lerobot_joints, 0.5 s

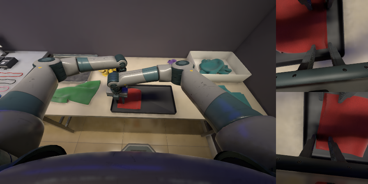R joints 72 -2 -100 93 -113 80 -80, 483 149 24, 6 4 -100, -4 -100 -4, 42. L joints 73 27 -95 89 77 -81 -116, 609 137 23, -6 4 -100, 1 100 4, 42. Torso joints 765. Base. Camera 128 4 679, 56 2 -83, 3 -100 0
{"right_j1.pos": 71.6, "right_j2.pos": -1.6, "right_j3.pos": -99.7, "right_j4.pos": 92.6, "right_j5.pos": -112.7, "right_j6.pos": 80.3, "right_j7.pos": -80.2, "right_grip.pos": 33, "left_j1.pos": 73.2, "left_j2.pos": 27.3, "left_j3.pos": -94.5, "left_j4.pos": 89.3, "left_j5.pos": 76.7, "left_j6.pos": -81.2, "left_j7.pos": -116.4, "left_grip.pos": 33, "t1.pos": 765.1, "forward.pos": 0.0, "left.pos": 0.0, "turn_left.pos": 0.0}

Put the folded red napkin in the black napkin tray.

{"right_j1.pos": 71.4, "right_j2.pos": -1.5, "right_j3.pos": -99.9, "right_j4.pos": 92.3, "right_j5.pos": -112.9, "right_j6.pos": 80.0, "right_j7.pos": -80.4, "right_grip.pos": 30, "left_j1.pos": 73.0, "left_j2.pos": 27.3, "left_j3.pos": -94.7, "left_j4.pos": 89.6, "left_j5.pos": 75.9, "left_j6.pos": -80.7, "left_j7.pos": -115.9, "left_grip.pos": 29, "t1.pos": 765.0, "forward.pos": -0.2, "left.pos": 0.0, "turn_left.pos": 0.0}
